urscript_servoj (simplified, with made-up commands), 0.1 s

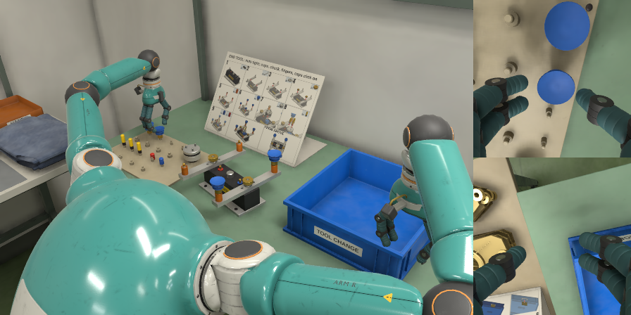R joints 108 111 -53 118 118 -106 -42, 368 -380 183, 0 0 -100, 15 99 0, 51, tips 0 -34 145, 12 34 147, -12 34 147. L joints 106 94 -81 59 -77 91 -2, 517 597 64, -1 0 -100, 99 14 -1, 46, tips 0 32 145, 12 -31 146, -12 -31 146. Torso joints 381. Camera -286 -602 774, 60 61 -52, 69 -72 -4
right: servoj([1.8766, 1.9436, -0.9247, 2.0590, 2.0582, -1.8436, -0.7339])
right: rq_move(153)
right: set_thumb([0.000, -0.034, 0.145])
right: set_index([0.012, 0.034, 0.147])
right: set_middle([-0.012, 0.034, 0.147])
left: servoj([1.8478, 1.6351, -1.4150, 1.0375, -1.3356, 1.5936, -0.0328])
left: rq_move(163)
left: set_thumb([0.000, 0.032, 0.145])
left: set_index([0.012, -0.031, 0.146])
left: set_middle([-0.012, -0.031, 0.146])
set_torso([0.381])

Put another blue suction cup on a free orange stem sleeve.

right: set_middle([-0.012, 0.034, 0.146])
left: servoj([1.8365, 1.6161, -1.4141, 0.9999, -1.3272, 1.5842, -0.0629])
left: rq_move(162)
left: set_index([0.012, -0.032, 0.146])
left: set_middle([-0.012, -0.032, 0.146])
